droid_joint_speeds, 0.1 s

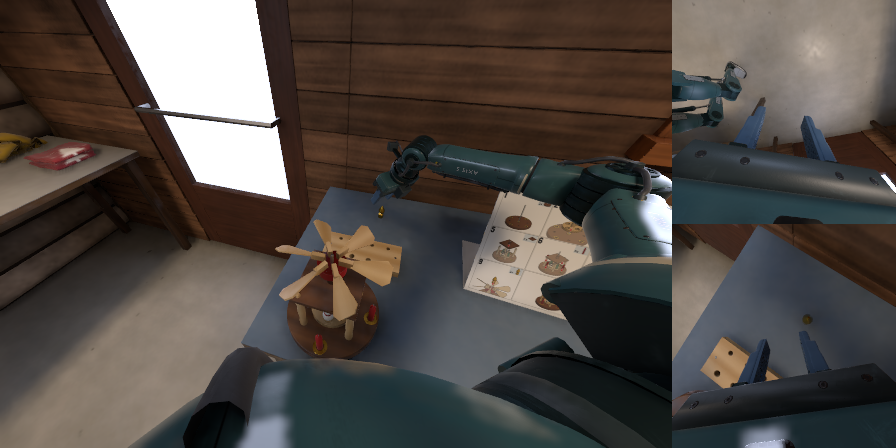R joints 77 60 -84 88 -106 58 22, 582 -352 133, 45 7 -89, 16 -99 0, 42. L joints 103 93 -83 110 97 -109 -45, 327 469 285, 0 -1 -100, 89 45 0, 51. Torso joints 396. Base. Head -20 43. Camera 107 -28 548, 68 -25 -69, -34 -94 0

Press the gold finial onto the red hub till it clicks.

[-0.28, -0.04, 0.01, -0.52, 0.11, -0.49, -0.35, 0.62, 0.00, 0.00, 0.00, 0.00, 0.00, 0.00, 0.00, 0.54, 0.000, 0.000, 0.000, 0.00, 0.00, 0.00]
